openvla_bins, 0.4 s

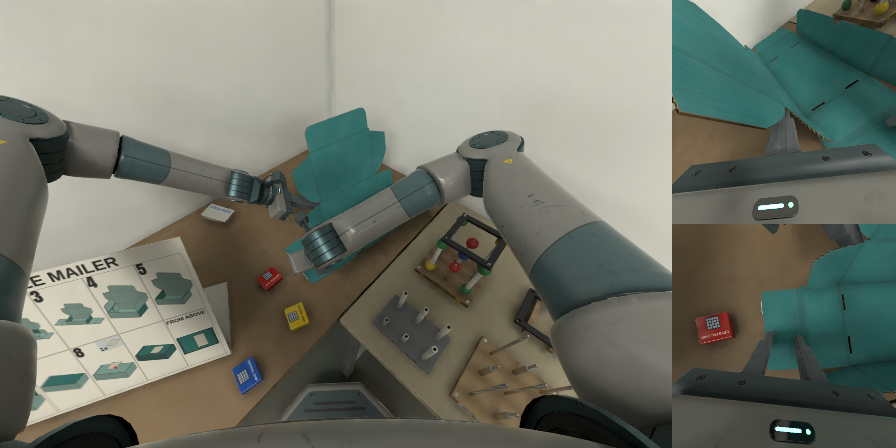R -69 111 700, -19 27 94, 90 -33 27, 40. L -65 -58 788, 70 14 70, 27 86 -44, 0. Base. Head -2 50. Camera 627, 0 -64 -77

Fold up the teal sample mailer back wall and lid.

122 127 132 127 126 126 81 122 125 130 128 130 131 0 128 128 128 128 128
